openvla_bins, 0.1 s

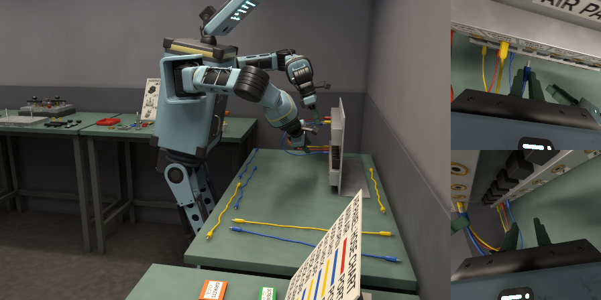R 344 -14 1736, 50 50 71, -16 86 -49, 32. L 401 -124 1803, 35 92 18, -24 27 -93, 12. Base. Camera 577, -1 -97 -26

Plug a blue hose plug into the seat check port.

128 128 128 128 128 128 75 134 129 127 128 128 128 0 128 128 128
